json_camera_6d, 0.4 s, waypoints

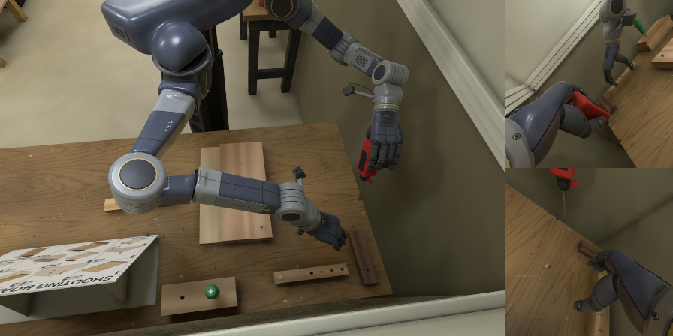R 185 185 736, -5 54 84, 100 10 -1, 79, tips 15 0 124, 21 94 125, 4 94 125, -12 95 122, -27 96 107. L 335 -19 734, 1 81 58, 20 -57 80, 31, tips 33 -24 123, 21 -73 126, 4 -67 124, -12 -62 121, -27 -85 110. Base. Camera 819, 2 -46 -89
{"right": {"position": [0.185, 0.185, 0.736], "rotation": [0.087, -0.834, 0.545, 0.995, 0.099, -0.007], "gripper": 0.079, "thumb": [0.015, 0.000, 0.124], "index": [0.021, 0.094, 0.125], "middle": [0.004, 0.094, 0.125], "ring": [-0.012, 0.095, 0.122], "little": [-0.027, 0.096, 0.107]}, "left": {"position": [0.335, -0.019, 0.734], "rotation": [-0.979, -0.112, 0.172, 0.205, -0.570, 0.796], "gripper": 0.031, "thumb": [0.033, -0.024, 0.123], "index": [0.021, -0.073, 0.126], "middle": [0.004, -0.067, 0.124], "ring": [-0.012, -0.062, 0.121], "little": [-0.027, -0.085, 0.110]}, "base": [0.000, 0.000, 0.000]}

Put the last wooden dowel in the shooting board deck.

{"right": {"position": [0.322, 0.213, 0.747], "rotation": [-0.124, -0.880, 0.458, 0.992, -0.096, 0.084], "gripper": 0.079, "thumb": [0.015, 0.000, 0.124], "index": [0.021, 0.094, 0.125], "middle": [0.004, 0.094, 0.125], "ring": [-0.012, 0.094, 0.122], "little": [-0.027, 0.096, 0.107]}, "left": {"position": [0.335, -0.020, 0.733], "rotation": [-0.979, -0.111, 0.172, 0.205, -0.569, 0.796], "gripper": 0.017, "thumb": [0.028, -0.065, 0.105], "index": [0.021, -0.044, 0.116], "middle": [0.004, -0.056, 0.119], "ring": [-0.012, -0.062, 0.121], "little": [-0.027, -0.085, 0.110]}, "base": [0.000, 0.000, 0.000]}
